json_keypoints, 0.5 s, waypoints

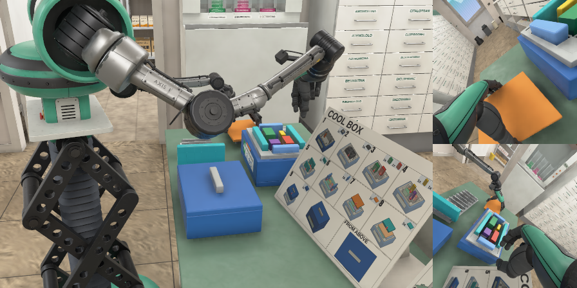R 563 -222 257, 2 1 -100, 33 94 1, 26, tips 15 26 124, 24 68 126, 7 67 125, -10 40 66, -21 39 59. L 606 189 36, 0 0 -100, -98 20 -1, 96, tips 16 20 119, 21 -115 119, 4 -114 121, -12 -114 119, -28 -106 101. Base. Camera -86 -1085 630, 38 83 -41, 91 -41 1
{"right": {"points": [559.9, -222.5, 377.2, 554.8, -243.6, 256.9, 570.2, -199.8, 257.6], "thumb": [15.2, 26.1, 124.3], "index": [23.8, 67.8, 125.7], "middle": [6.7, 67.4, 125.4], "ring": [-9.6, 39.9, 66.0], "little": [-21.4, 39.0, 59.4]}, "left": {"points": [605.7, 188.8, 156.2, 549.5, 200.2, 35.9, 663.1, 176.9, 36.5], "thumb": [16.5, 20.3, 118.7], "index": [21.0, -114.6, 119.4], "middle": [3.9, -113.7, 121.1], "ring": [-12.3, -113.5, 118.5], "little": [-28.2, -105.6, 101.4]}, "base": [0.0, 0.0, 0.000]}

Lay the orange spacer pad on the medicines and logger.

{"right": {"points": [559.7, -222.5, 377.4, 554.6, -243.6, 257.1, 570.1, -199.7, 257.8], "thumb": [14.8, 25.4, 124.4], "index": [23.8, 68.3, 125.1], "middle": [6.8, 67.3, 125.4], "ring": [-9.6, 39.9, 66.1], "little": [-21.5, 39.0, 58.5]}, "left": {"points": [606.2, 158.1, 254.4, 549.5, 169.9, 134.3, 663.0, 145.8, 134.4], "thumb": [14.8, -5.1, 124.5], "index": [20.2, -96.1, 125.1], "middle": [4.0, -103.9, 122.9], "ring": [-12.4, -107.1, 120.6], "little": [-28.1, -106.0, 101.5]}, "base": [0.1, 0.0, 0.000]}
